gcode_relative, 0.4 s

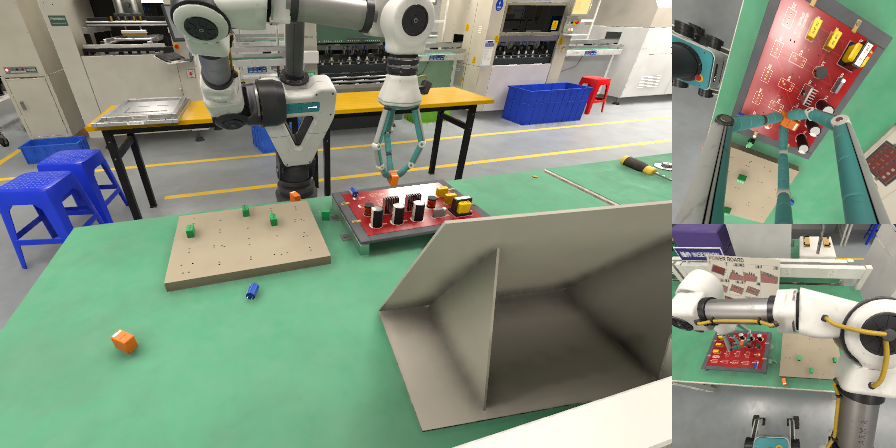R 557 115 99, 0 -1 -100, 99 -12 0, 11, tips 0 -9 197, 12 6 198, -12 6 198. Base. Camera 1189 -218 398, -81 26 -53, 30 95 0

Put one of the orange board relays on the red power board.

G91 G1 X-12.5 Y21.3 Z-36.5 A0.0 B0.2 C2.8 S0.0
M100 (thumb) 0.0 -1.0 0.5
M100 (index) -0.4 0.1 0.1
M100 (middle) 0.1 -0.7 0.1
